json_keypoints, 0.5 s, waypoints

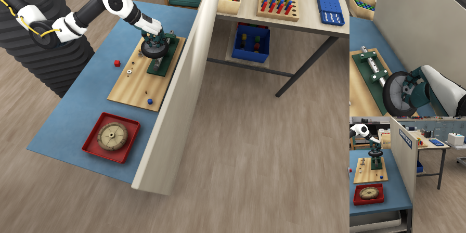R 547 -442 170, 0 0 -100, 99 -14 0, 15, tips 14 30 124, 24 60 125, 5 60 125, -10 43 56, -22 42 50. Base. Camera 465 -1047 647, 12 44 -89, 96 -29 -2
{"arm": {"points": [547.9, -442.6, 290.1, 530.1, -439.9, 170.2, 564.8, -444.9, 170.1], "thumb": [14.5, 29.9, 123.7], "index": [24.1, 59.6, 125.3], "middle": [5.3, 60.4, 124.8], "ring": [-9.9, 42.6, 55.6], "little": [-21.9, 41.7, 50.4]}, "base": [0.0, 0.0, 0.000]}

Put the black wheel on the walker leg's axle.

{"arm": {"points": [546.9, -442.5, 272.8, 536.5, -441.0, 152.9, 556.5, -443.9, 152.8], "thumb": [16.8, 49.6, 117.0], "index": [21.8, 48.0, 121.2], "middle": [5.3, 51.2, 120.4], "ring": [-10.0, 42.8, 55.3], "little": [-21.2, 40.9, 50.9]}, "base": [0.1, 0.0, 0.000]}
